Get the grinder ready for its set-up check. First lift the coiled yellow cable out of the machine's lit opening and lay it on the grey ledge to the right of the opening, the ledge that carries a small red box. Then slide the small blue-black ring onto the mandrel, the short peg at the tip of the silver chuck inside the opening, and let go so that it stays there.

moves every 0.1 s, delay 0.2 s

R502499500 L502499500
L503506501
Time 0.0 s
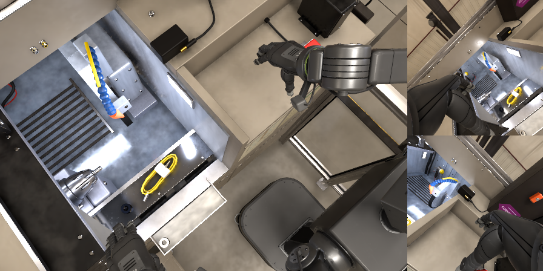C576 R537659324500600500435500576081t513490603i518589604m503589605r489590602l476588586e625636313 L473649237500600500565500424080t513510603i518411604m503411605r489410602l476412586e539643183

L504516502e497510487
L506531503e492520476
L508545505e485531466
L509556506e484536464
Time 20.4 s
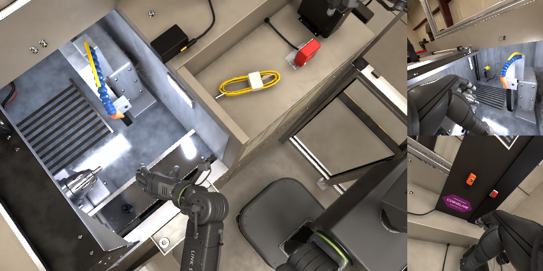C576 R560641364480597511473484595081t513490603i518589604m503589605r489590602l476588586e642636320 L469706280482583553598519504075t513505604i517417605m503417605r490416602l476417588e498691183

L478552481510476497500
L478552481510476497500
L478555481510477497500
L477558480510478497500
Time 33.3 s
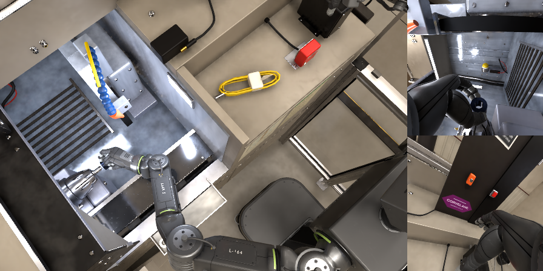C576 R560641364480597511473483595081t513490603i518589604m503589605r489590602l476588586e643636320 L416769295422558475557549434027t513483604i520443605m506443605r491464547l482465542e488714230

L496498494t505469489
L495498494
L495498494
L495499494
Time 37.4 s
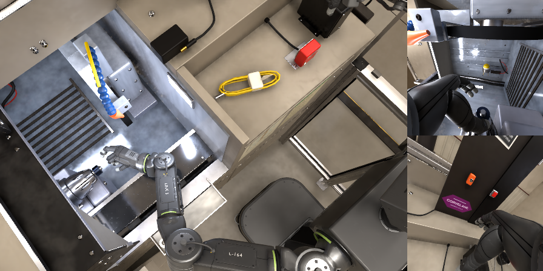C576 R560641364480597511473483595081t513490603i518589604m503589605r489590602l476588586e643636320 L425764296422558475558549434054t512495604i520428605m505428605r492466556l482467549e487711226

L547458482511499490500e501479462
L542459479514498487500
L537463478516498485500
L532467479516498485500
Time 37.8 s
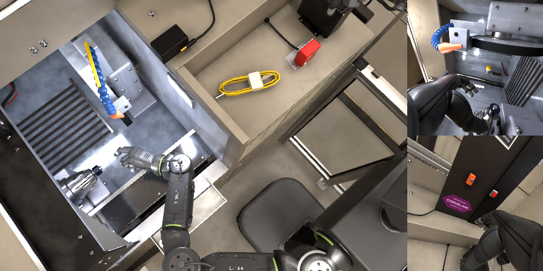C576 R560641364480597511473483595081t513490603i518589604m503589605r489590602l476588586e643636320 L438753292427565479561550439054t512495604i520428605m505428605r492466556l482467550e487706218

L526472481514499486500
L521477485511499489500
L515484490508499492500
L509490494
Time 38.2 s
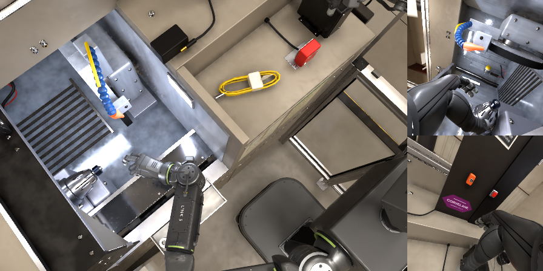C576 R560641364480597511473483595081t513490603i518589604m503589605r489590602l476588586e643636320 L447744286438578490570549447054t512495604i520428605m505428605r492466556l482467550e488702205

hold
hold
hold
hold
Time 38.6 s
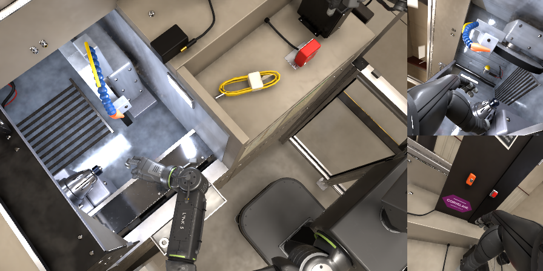C576 R560641364480597511473483595081t513490603i518589604m503589605r489590602l476588586e643636320 L450741284442581494573548450054t512495604i520428605m505428605r492466556l482467550e489702200

hold
hold
L502499500
hold
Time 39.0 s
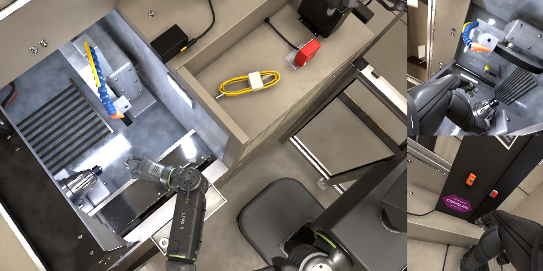C576 R560641364480597511473483595081t513490603i518589604m503589605r489590602l476588586e643636320 L450741284442582494573548451054t512495604i520428605m505428605r492466556l482467550e489702200

hold
hold
hold
hold
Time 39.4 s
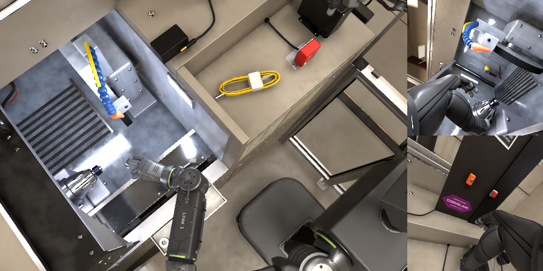C576 R560641364480597511473483595081t513490603i518589604m503589605r489590602l476588586e643636320 L450741284442581494573548451054t512495604i520428605m505428605r492466556l482467550e489702200

done
